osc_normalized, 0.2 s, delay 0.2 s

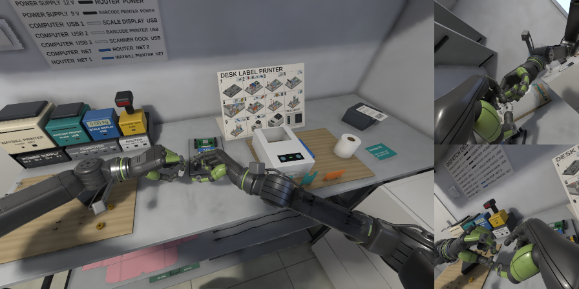R 418 65 986, -6 94 -33, 98 12 17, 22, tips 15 21 124, 15 73 126, 6 44 74, -10 41 66, -21 39 60. L 420 100 972, 20 -74 -64, -16 62 -76, 8, tips 18 -30 107, 18 -61 108, 6 -44 68, -10 -41 60, -22 -41 54. Base. Head 0 44. Camera 105 1 1381, 72 0 -69, 0 -100 0

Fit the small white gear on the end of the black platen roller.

[0.000, 0.017, -0.007, -0.001, -0.012, 0.014, 0.55, 0.000, 0.000, 0.000, 0.000, 0.000, 0.000, 0.000, 0.000, 0.000, 0.000, 0.000, 0.000, 0.000, 0.000, 0.000, 0.000, 0.000, 0.000, 0.000, 0.000, 0.000, 0.90, 0.000, 0.000, 0.000, 0.000, 0.000, 0.000, 0.000, 0.000, 0.000, 0.000, 0.000, 0.000, 0.000, 0.000, 0.000, 0.000, 0.000, 0.000, 0.000, 0.000]
